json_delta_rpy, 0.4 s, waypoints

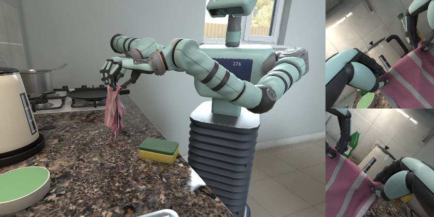R 505 -320 169, 49 -9 -87, 74 -48 47, 0, tips 14 36 102, 18 49 105, 3 48 104. L 569 -240 169, 14 -53 -84, -58 64 -51, 0, tips 14 -35 103, 17 -48 105, 4 -48 104. Camera 1005 99 266, -87 -40 -28, -42 91 2

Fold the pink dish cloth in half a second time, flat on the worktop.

{"right": {"position": {"x": -54.1, "y": 45.5, "z": -1.1}, "rotation": {"roll": 8.1, "pitch": 12.4, "yaw": 1.4}, "grip": 0.01, "thumb": {"thumb_x": 0.1, "thumb_y": 9.7, "thumb_z": -4.0}, "index": {"index_x": -0.7, "index_y": -9.1, "index_z": -3.4}, "middle": {"middle_x": 0.3, "middle_y": -2.4, "middle_z": -1.3}}, "left": {"position": {"x": -54.5, "y": 46.1, "z": -0.6}, "rotation": {"roll": 8.4, "pitch": 6.6, "yaw": -2.0}, "thumb": {"thumb_x": 0.3, "thumb_y": -10.8, "thumb_z": -4.2}, "index": {"index_x": -0.2, "index_y": 10.0, "index_z": -4.0}, "middle": {"middle_x": 0.2, "middle_y": 3.3, "middle_z": -1.3}}}
